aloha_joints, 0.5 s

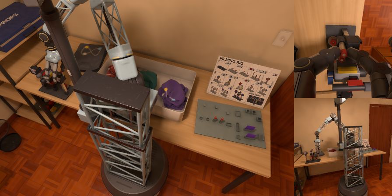R joints -43 37 44 112 -28 43 -77, 174 593 243, -10 1 -100, -99 2 10, 8, tips 0 -16 176, 30 94 176, 0 16 178, -30 94 176. Torso joints 581. Base. Camera -507 -310 1181, 57 22 -79, 36 -93 0
[-0.749, 0.654, 0.760, 1.949, -0.497, 0.758, -1.344, 0.06, 0.000, -0.016, 0.176, 0.030, 0.094, 0.176, 0.000, 0.016, 0.178, -0.030, 0.094, 0.176, 0.581, 0.000, 0.000, 0.000]

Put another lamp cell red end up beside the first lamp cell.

[-0.753, 0.662, 0.753, 1.952, -0.504, 0.748, -1.340, 0.00, 0.000, -0.008, 0.172, 0.030, 0.095, 0.176, 0.000, 0.003, 0.172, -0.030, 0.094, 0.177, 0.581, 0.000, 0.000, 0.000]
